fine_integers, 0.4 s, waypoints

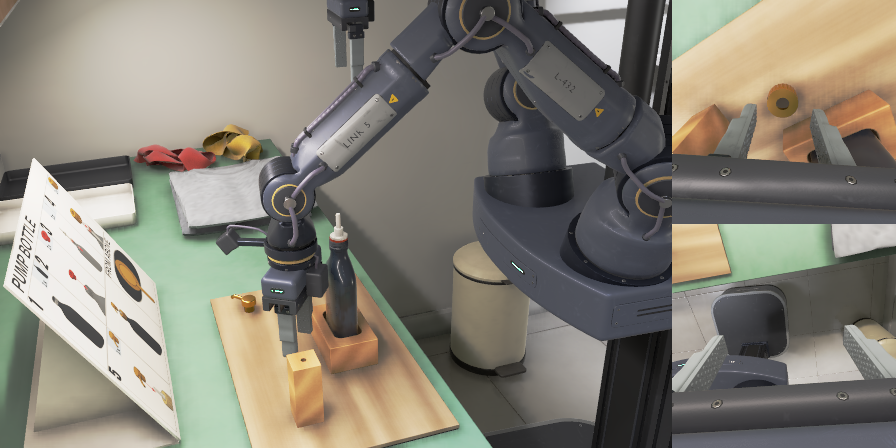R 373 -245 346, 0 0 -100, 0 -100 0, 110. L 550 144 69, 0 0 -100, -50 -87 0, 50. Base. Camera 661 960 633, -19 -88 -43, -97 22 -4
37306,-24539,34556,-31409,30,11,11000,55046,14360,6858,30363,-8061,-28,5041,0,0,0

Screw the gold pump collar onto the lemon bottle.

37297,-24539,34556,-31413,31,-4,11000,54966,14521,2402,30366,-8077,-19,5041,5,-8,0
